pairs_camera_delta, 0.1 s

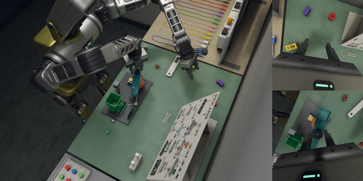R 2 -105 1318, 7 52 85, 92 -37 15, 41. L 299 -94 1340, 40 63 67, -47 76 -44, 59. Base. Camera 1231, -7 -53 -85

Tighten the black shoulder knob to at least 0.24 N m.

R: position x=+0 y=+0 z=+0 rotation rx=-2.0 ry=-14.5 rz=-23.3 | L: position x=+0 y=+0 z=+0 | base forward=+0 left=+0 turn_left=+0.0
